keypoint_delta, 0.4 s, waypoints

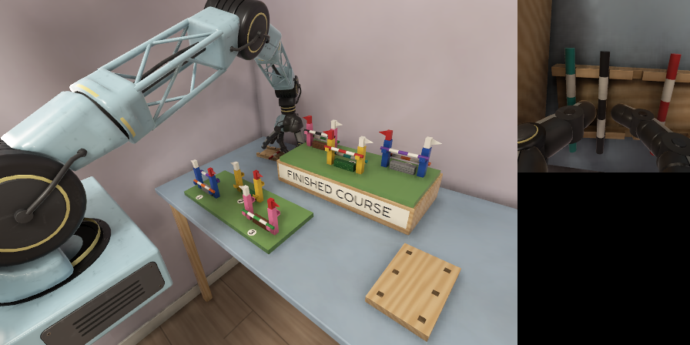R 81 505 1036, 0 100 0, -78 0 62, 15, tips 0 -21 176, 30 124 157, 0 18 178, -30 124 157. Base. Camera 544, -6 50 87, 99 12 0

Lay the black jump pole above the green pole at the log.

R500509499493500507509500494t500505500i500500500m500495500r500500500
